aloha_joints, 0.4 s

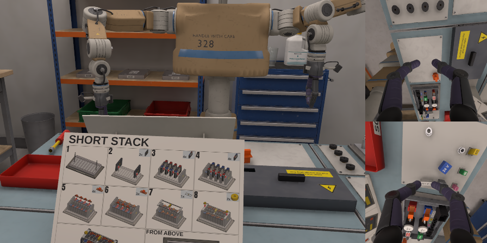R joints 97 55 -122 91 -62 4 -66, 376 -433 94, 0 1 -100, -98 -20 0, 20, tips 0 -18 146, 0 18 146. L joints 118 49 -119 117 -76 13 -25, 347 330 226, 0 0 -100, 100 0 0, 24, tips 0 20 146, 0 -20 146. Torso joints 627. Base. Camera 1551 25 537, -94 -12 -32, -13 99 1
[2.067, 0.851, -2.069, 2.042, -1.321, 0.229, -0.436, 0.19, 0.000, 0.020, 0.146, 0.000, -0.020, 0.146, 1.688, 0.964, -2.138, 1.584, -1.090, 0.066, -1.157, 0.16, 0.000, -0.018, 0.146, 0.000, 0.018, 0.146, 0.627, 0.000, 0.000, 0.000]

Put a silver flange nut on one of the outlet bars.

[2.064, 0.850, -2.070, 2.041, -1.320, 0.226, -0.436, 0.19, 0.000, 0.020, 0.146, 0.000, -0.021, 0.146, 1.600, 0.957, -2.168, 1.128, -1.041, 0.245, -1.802, 0.16, 0.000, -0.019, 0.146, 0.000, 0.019, 0.146, 0.628, 0.000, 0.000, 0.000]
